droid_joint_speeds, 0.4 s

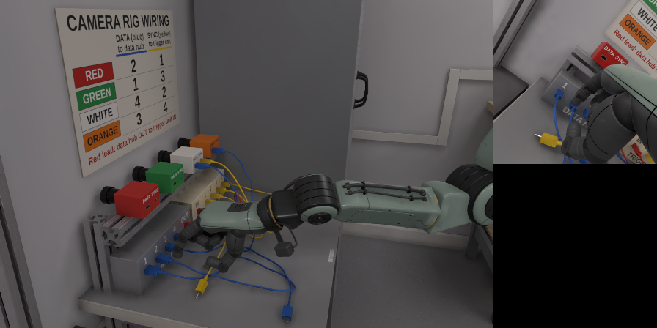R joints -48 23 78 -36 -49 40, 631 482 62, 41 13 -90, 86 29 43, 18, tips 23 41 128, 27 105 151, 8 52 87, -13 48 78. Torso joints 631. Camera 197 963 512, 53 -77 -36, -83 -56 0

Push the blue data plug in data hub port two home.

[0.04, 0.10, -0.32, -0.10, 0.20, 0.15, 0.81, 0.000, 0.000, 0.000, 0.000, 0.016, 0.000, 0.000, 0.000, 0.000, 0.000, 0.000, 0.000, 0.000]
